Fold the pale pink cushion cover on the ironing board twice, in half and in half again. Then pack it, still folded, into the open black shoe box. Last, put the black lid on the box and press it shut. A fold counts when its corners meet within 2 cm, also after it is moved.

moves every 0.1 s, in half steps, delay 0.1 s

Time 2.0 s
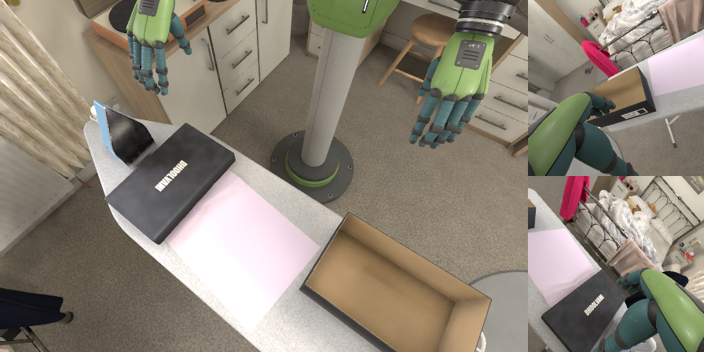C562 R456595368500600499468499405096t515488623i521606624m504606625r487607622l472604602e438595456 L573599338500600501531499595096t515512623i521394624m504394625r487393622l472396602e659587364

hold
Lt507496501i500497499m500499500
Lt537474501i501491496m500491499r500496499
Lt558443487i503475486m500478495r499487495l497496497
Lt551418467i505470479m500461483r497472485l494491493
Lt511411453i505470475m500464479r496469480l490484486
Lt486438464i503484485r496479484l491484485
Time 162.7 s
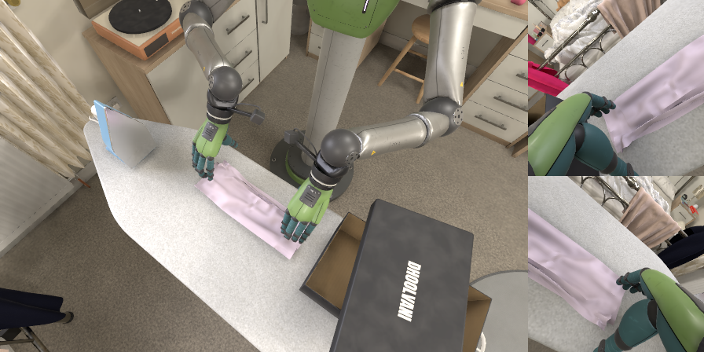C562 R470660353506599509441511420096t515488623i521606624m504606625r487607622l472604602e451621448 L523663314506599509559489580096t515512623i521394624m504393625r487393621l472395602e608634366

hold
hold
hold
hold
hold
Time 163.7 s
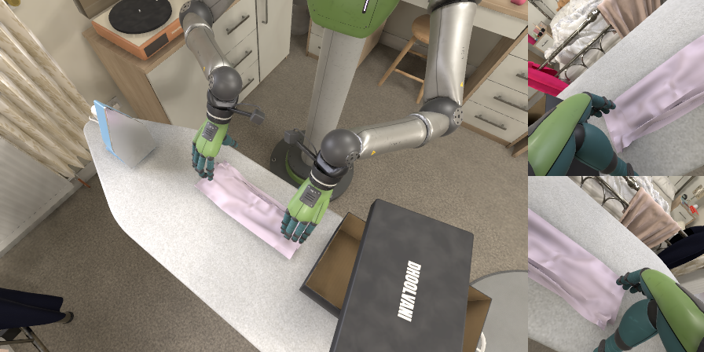C562 R470660353506599509441511420096t515488623i521606624m504606625r487607622l472604602e451621448 L523663314506599509559489580096t515512623i521394624m504393625r487393621l472395602e608634366

hold
hold
R503510526493500513500 L486500483505500497500
R507520551488500525500 L472500465511500494500
R506524562486502528500 L462498459511500492500
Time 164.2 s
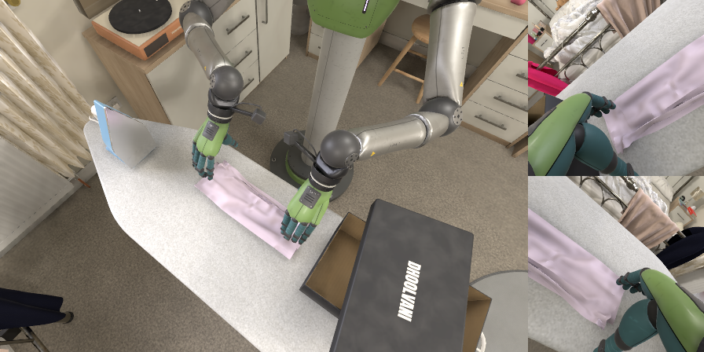C562 R471661355503600507441507420096t515488623i521606624m504606625r487607622l472604602e450622450 L522663313507599510559487580096t515512623i521394624m504393625r487393621l472395602e606633365

R508524561486502528500 L467504459510500493500
R509524554488500525500 L475514470506500494500
R508524541492500518500 L486524483
R505528527e496508518 L492528489
R504530516 L495526491
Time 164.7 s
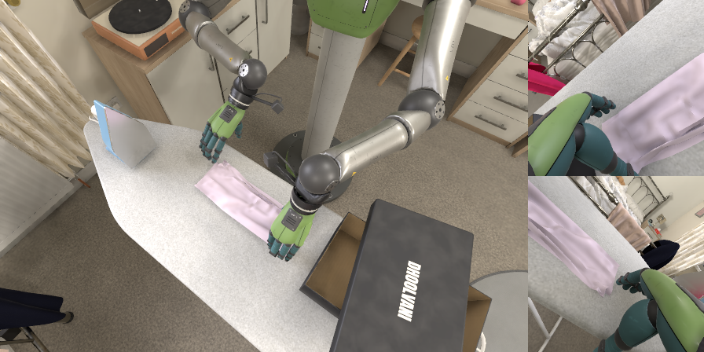C562 R472666368481598495441485421096t515488623i521606624m504606625r487607622l472604602e447628462 L515665305513598518558478578096t515512623i521394624m504393625r487393621l472395602e592625363

R502518508 L498516496
R502506504500500500500
hold
L500500500
hold
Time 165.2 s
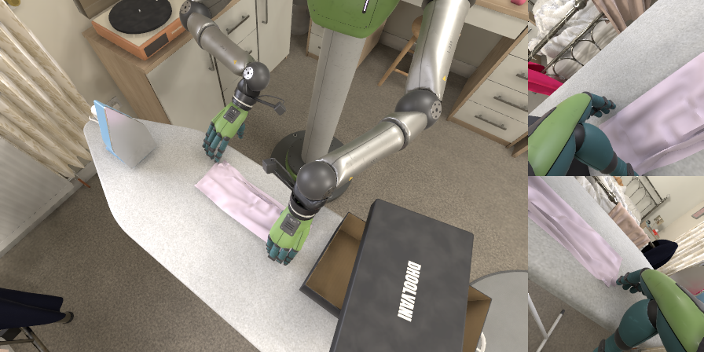C562 R472671371479598494441483421096t515488623i521606624m504606625r487607622l472604602e447629463 L514669303513598517558478579096t515512623i521394624m504393625r487393621l472395602e591625364

R499502498
R499508498
R502512499
R503512501
R502510499
